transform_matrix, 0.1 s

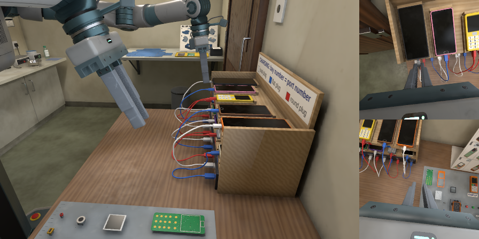R 515 -313 221, 40 -11 -91, -26 -97 0, 23. L 778 88 173, 16 -4 -99, -27 -96 0, 11. Camera 524 -717 416, 16 88 -45, 98 -18 0
right matrix: 0.881 -0.257 0.398 0.515 -0.233 -0.967 -0.107 -0.313 0.412 0.001 -0.911 0.221; gripper: 0.023
left matrix: 0.951 -0.267 0.158 0.778 -0.264 -0.964 -0.041 0.088 0.163 -0.002 -0.987 0.173; gripper: 0.011

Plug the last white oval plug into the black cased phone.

right matrix: 0.881 -0.257 0.398 0.516 -0.233 -0.967 -0.107 -0.313 0.412 0.001 -0.911 0.220
left matrix: 0.950 -0.267 0.163 0.782 -0.264 -0.964 -0.043 0.088 0.169 -0.002 -0.986 0.172; gripper: 0.000
